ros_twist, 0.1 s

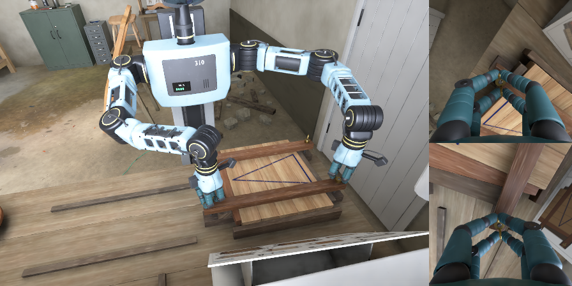R 538 -12 106, 0 0 -100, 94 35 0, 0, tips 18 -11 129, 19 2 129, -19 6 130, -19 -7 130. L 540 406 105, 0 0 -100, 59 -81 0, 0, tips 18 5 129, 19 -9 130, -19 -5 130, -19 9 130. Base. Camera 983 -47 676, -78 11 -62, 18 98 -6

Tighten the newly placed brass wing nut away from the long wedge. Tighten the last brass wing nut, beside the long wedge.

right_twist: {linear: {x: 0.002, y: -0.005, z: -0.001}, angular: {x: -0.01, y: -0.01, z: -2.07}}
right_gripper: {position: 0.000}
right_thumb: {thumb_x: 0.000, thumb_y: 0.000, thumb_z: 0.000}
right_index: {index_x: 0.000, index_y: 0.000, index_z: 0.000}
right_middle: {middle_x: 0.000, middle_y: 0.000, middle_z: 0.000}
right_ring: {ring_x: 0.000, ring_y: 0.000, ring_z: 0.000}
left_twist: {linear: {x: 0.000, y: 0.000, z: 0.000}, angular: {x: -0.04, y: 0.00, z: -2.06}}
left_gripper: {position: 0.000}
left_thumb: {thumb_x: 0.000, thumb_y: 0.000, thumb_z: 0.000}
left_index: {index_x: 0.000, index_y: 0.000, index_z: 0.000}
left_middle: {middle_x: 0.000, middle_y: 0.000, middle_z: 0.000}
left_ring: {ring_x: 0.000, ring_y: 0.000, ring_z: 0.000}
cmd_vel: {linear: {x: 0.000, y: 0.000}, angular: {z: 0.00}}
